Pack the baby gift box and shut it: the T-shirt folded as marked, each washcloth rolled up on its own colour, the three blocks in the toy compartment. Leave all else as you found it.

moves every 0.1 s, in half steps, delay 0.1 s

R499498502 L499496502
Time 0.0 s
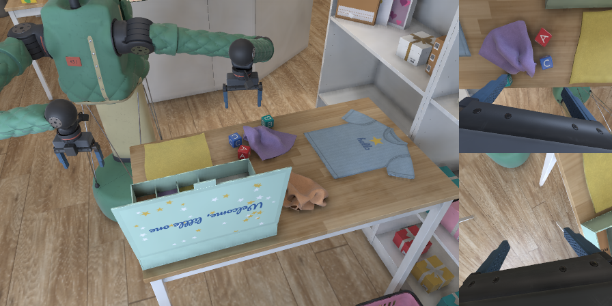C542 R369705467497600500600503499110e245679489 L502697529500600505400500497110e524694640

R499498502
hold
Re508500500 L497498503e502488499
Re508496500 Le501484502
Re506494500 Le499480502
Re506494500 Le499478502
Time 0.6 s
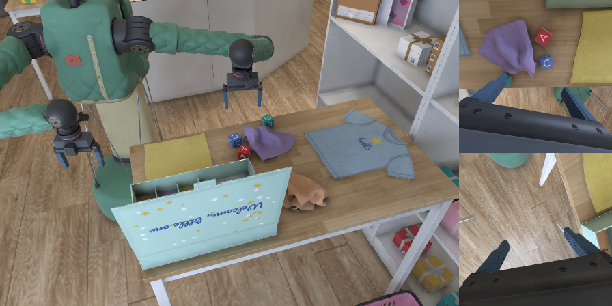C542 R369705467497600500600503499110e244678489 L502697529500600505400500497110e524693641

Re506492500 Le499476502
Re506490500 L498498501e499474504
Re507488502 Le497472505
R499498502e507486502 Le498470507
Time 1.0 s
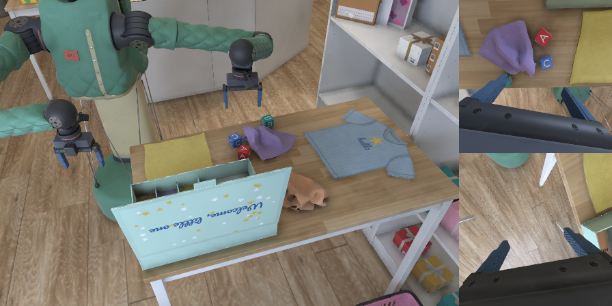C542 R369705467497600500600503499110e244676490 L502697529500600505400500497110e523689642

Re507486502 Le498466509
Re505486503 Le498464507
Re505482503 Le498462507
Re505482503 Le498460507
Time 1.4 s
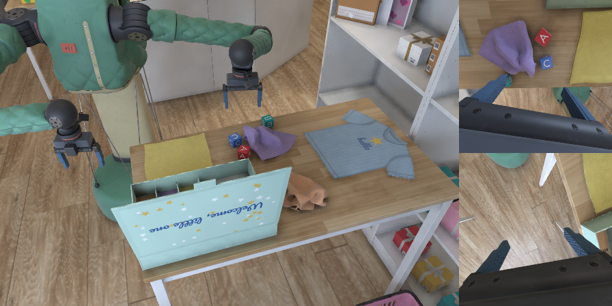C542 R369705467497600500600503499110e243672491 L502697529500600505400500497110e522684645

Re507482502 Le498460507
Re507482504 Le500460506
Re507482504 Le499458504
Re507482504 Le499458504
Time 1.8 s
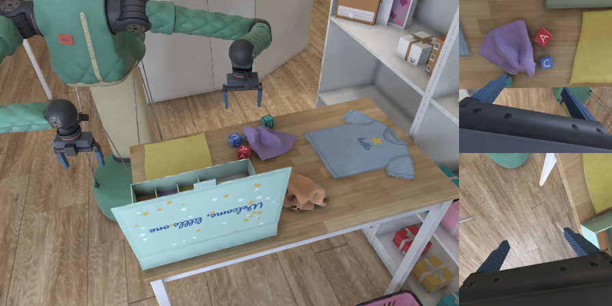C542 R369705467497600500600503499110e243667492 L502697529500600505400500497110e521677647

Re507480504 Le499456504
Re507480504 Le499454504
Re507480504 Le501454502
Re509482504 Le500456500
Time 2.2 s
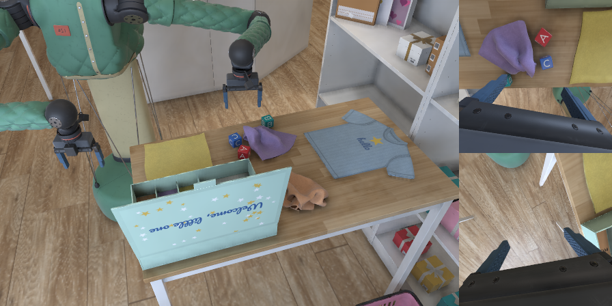C542 R369705467497600500600503499110e243662493 L502697529500600505400500497110e520669650

Re509484504 Le502460499
Re509484504 Le501462498
Re509486504 Le503464497
Re509488502 L499494502e503468495
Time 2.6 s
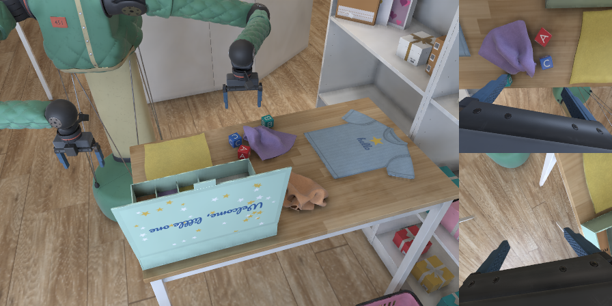C542 R369705467497600500600503499110e243658494 L502697529500600505400500497110e519661652

R496496501e509490502 Le503472495
Re511490501 Le504474493
R499494502e511494501 L497494503e504476493
Re511496501 Le506480490
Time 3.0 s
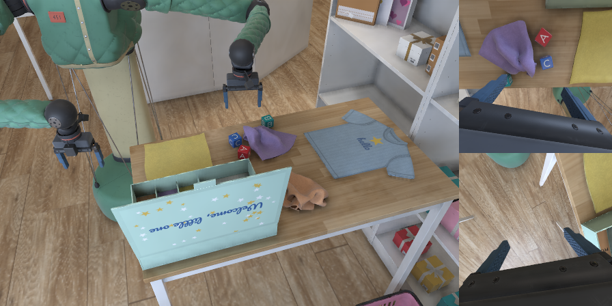C542 R369705467497600500600503499110e242655495 L502697529500600505400500497110e519657652

hold
hold
hold
Le501502489
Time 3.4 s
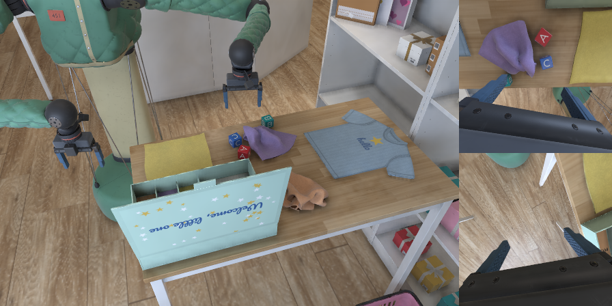C542 R369705467497600500600503499110e242655495 L502697529500600505400500497110e519655653

Le494524487
Le489540484
Le489542482
Le487544483
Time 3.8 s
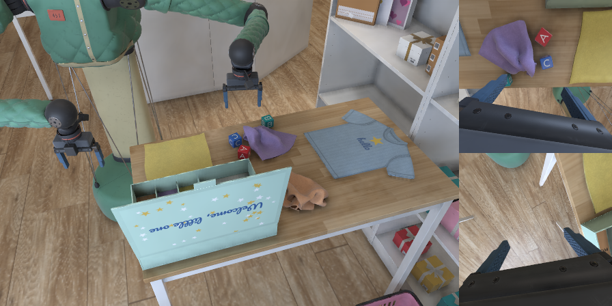C542 R369705467497600500600503499110e243654495 L502697529500600505400500497110e517661652

Le484548482
Le483548478
Le483546478
Le481548476
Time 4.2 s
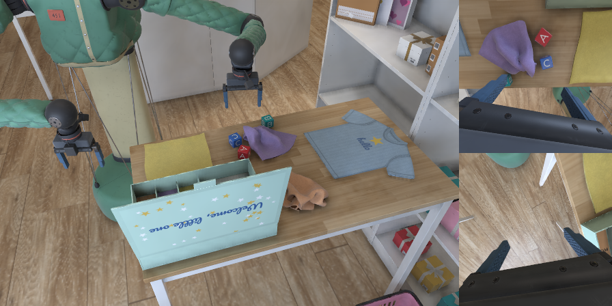C542 R369705467497600500600503499110e243654495 L502697529500600505400500497110e513672650

Le477552475
Le475554472
Le473554470
Le481538476
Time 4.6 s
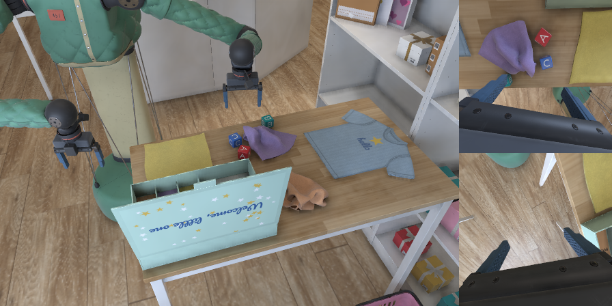C542 R369705467497600500600503499110e243654495 L502697529500600505400500497110e507684647

hold
hold
hold
B500501501
B502505504
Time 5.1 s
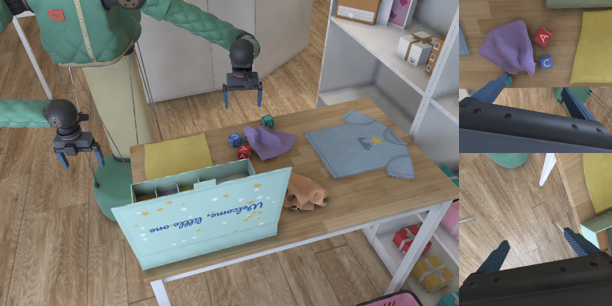C542 R369705467497600500600503499110e243654495 L502697529500600505400500497110e504690645

B504511507
B506517511
B509522516
B511528520
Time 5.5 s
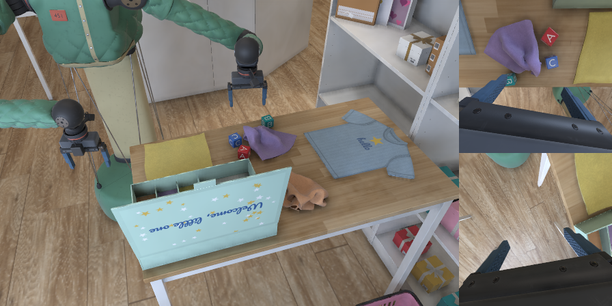C542 R377705467498600500600502501110e251654492 L508696531500600505400500495110e508690647

B512533524
B513538527
B515542530
B516545532
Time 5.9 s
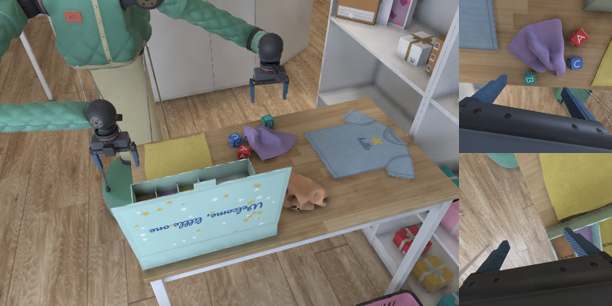C542 R403705466498600500600503508110e275654482 L529697539499600505401500488110e521690654

B516547534
B517549535
B518551535
B517549534
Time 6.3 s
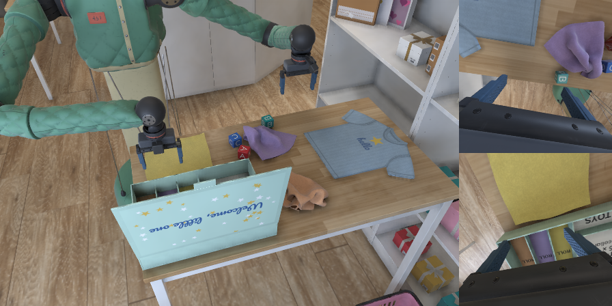C542 R440705467498600499598503518110e311654470 L559697553499600504402500478110e539690667

B517549535
B517548534
B516544531
B514541529
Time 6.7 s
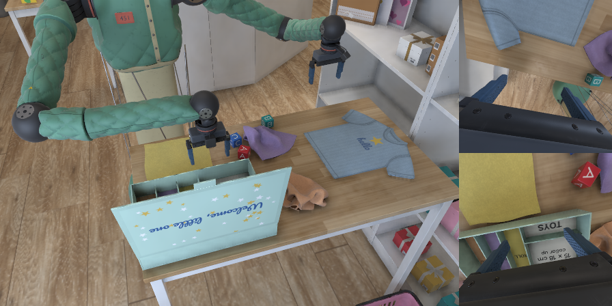C542 R479705473498600499596503528110e350654463 L588697570498600504405500468110e557690681

B513538528
B512533524
B510527519
B508522515
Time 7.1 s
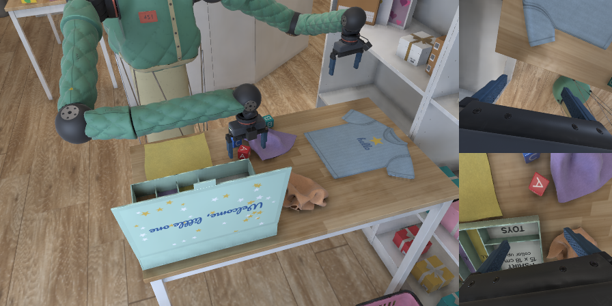C542 R509705480498600499593503536110e380654459 L609697586498600504408500461110e569690694

B506517512
B504510507
hold
hold
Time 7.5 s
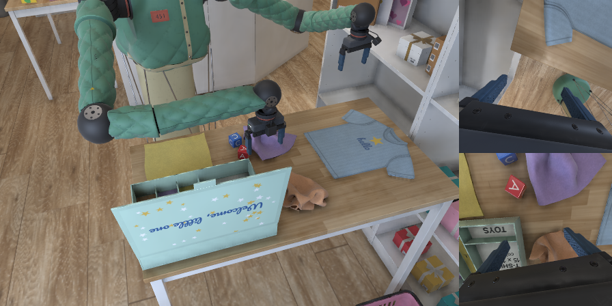C542 R521705484498600499592503539110e394654459 L618697593498600504409500457110e575690700

hold
hold
hold
R523498525500514500494 L501504489500514500495e526464503
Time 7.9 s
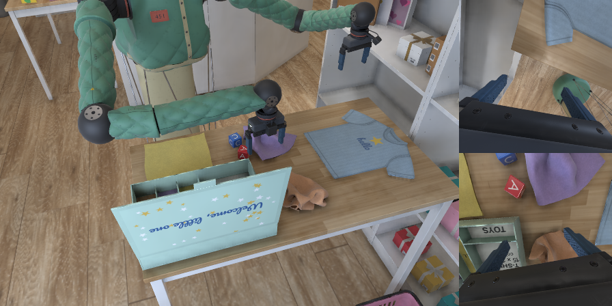C542 R521705484498600499592502539110e395654459 L618696593498600504410500457110e575690700

R544498546500530500489 L501506475500530500489e544428510
R555498555500536500500 L500506469500536500500e553412510
R552498552500536500493 L500508469500536500492e551412504
R547498549499536498500 L498508469500536500500e548412501
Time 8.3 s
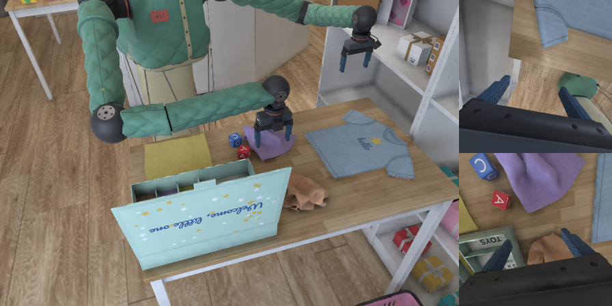C542 R530705491497600499597503523099e404657461 L619698589499600505404500474099e581678703

R544498546499536498495 L498506471498536501494e545414496
R542500544500536500500 L496510472498536501500e538434487
R542502544500536500494 L499512475498534499495e530456481
R543502544498536501500 L501512475498534499500e528462475
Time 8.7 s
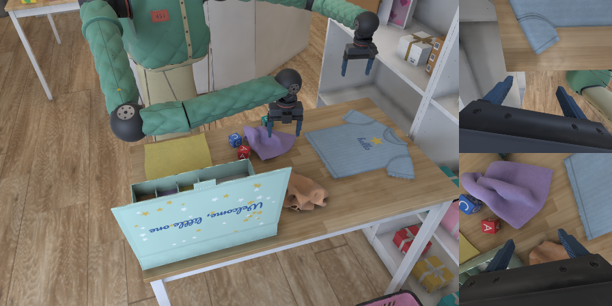C542 R540705500497600500600503496088e415660466 L620701582500600505400500501087e589662703

R541502543498534499495 L499512475500536500494
R540502541499534498500 L498514478500536500500
R537502537499536498494 L497514480500536500495
R536502538500536500500 L497516480498536501500
